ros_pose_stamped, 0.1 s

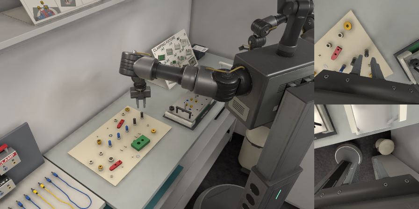R 427 -252 200, 0 0 -100, 50 -87 0, 44. L 522 429 103, 0 0 -100, -34 -94 0, 25. Base. Camera -552 832 1043, 70 -33 -63, -43 -90 0
right_pose: {position: {x: 0.4275, y: -0.2523, z: 0.2005}, orientation: {x: 0.966, y: 0.258, z: -0.001, w: 0.001}}
right_gripper: {position: 0.0438}
left_pose: {position: {x: 0.5224, y: 0.4287, z: 0.1034}, orientation: {x: 0.985, y: -0.172, z: 0.000, w: 0.001}}
left_gripper: {position: 0.0247}
base: {forward: 0.0000, left: 0.0000, turn_left: 0.000}

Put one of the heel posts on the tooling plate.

right_pose: {position: {x: 0.4275, y: -0.2522, z: 0.2005}, orientation: {x: 0.966, y: 0.258, z: -0.001, w: 0.001}}
left_pose: {position: {x: 0.5185, y: 0.4295, z: 0.0862}, orientation: {x: 0.985, y: -0.171, z: 0.000, w: 0.001}}
